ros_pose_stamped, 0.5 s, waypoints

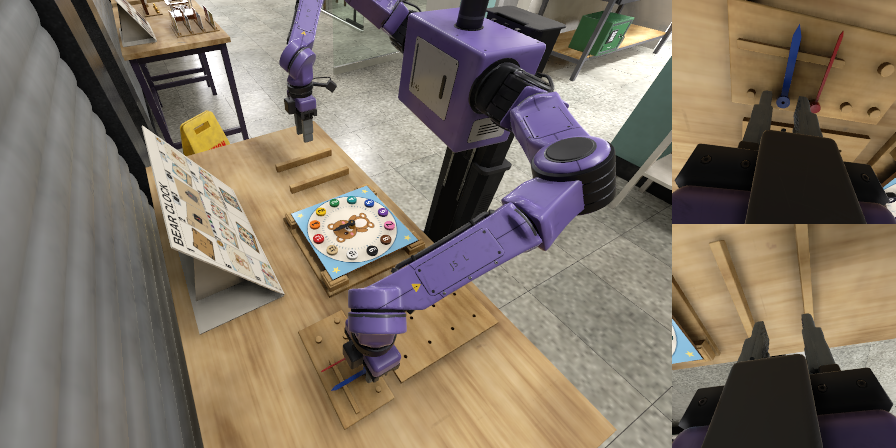R 459 -107 134, 0 0 -100, 17 -99 0, 40. L 520 548 33, 0 0 -100, 17 -99 0, 28. Base. Camera 636 738 646, -21 -65 -73, -95 32 -2
right_pose: {position: {x: 0.4586, y: -0.1071, z: 0.1337}, orientation: {x: 0.997, y: 0.083, z: 0.001, w: 0.000}}
right_gripper: {position: 0.0400}
left_pose: {position: {x: 0.5198, y: 0.5482, z: 0.0328}, orientation: {x: -0.997, y: -0.083, z: -0.001, w: 0.001}}
left_gripper: {position: 0.0278}
base: {forward: 0.0000, left: 0.0000, turn_left: 0.000}

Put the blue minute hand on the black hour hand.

right_pose: {position: {x: 0.4587, y: -0.1072, z: 0.1336}, orientation: {x: 0.997, y: 0.083, z: 0.001, w: 0.000}}
left_pose: {position: {x: 0.5198, y: 0.5490, z: 0.0273}, orientation: {x: -0.997, y: -0.083, z: -0.002, w: 0.001}}
left_gripper: {position: 0.0098}
base: {forward: 0.0002, left: -0.0001, turn_left: 0.000}
